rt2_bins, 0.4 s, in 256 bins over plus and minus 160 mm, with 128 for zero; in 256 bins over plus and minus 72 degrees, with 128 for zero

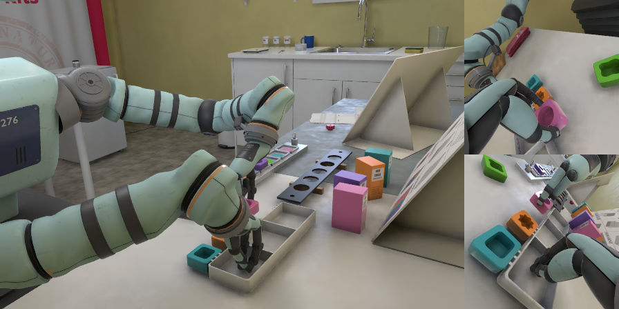R 598 114 14, 0 1 -100, 6 100 1, 0, tips 11 41 102, 18 38 104, 4 40 104. L 527 232 54, 1 0 -100, 3 100 0, 24, tips 12 -13 104, 12 -64 105, 5 -37 55. Base. Camera 873 -328 384, -51 79 -33, 85 53 -5

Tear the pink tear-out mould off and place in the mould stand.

0 128 128 128 128 128 128 255 128 128 128 128 128 128 128 128 128 128 127 138 128 128 128 225 129 128 128 128 128 128 128 127 126 128 128 128
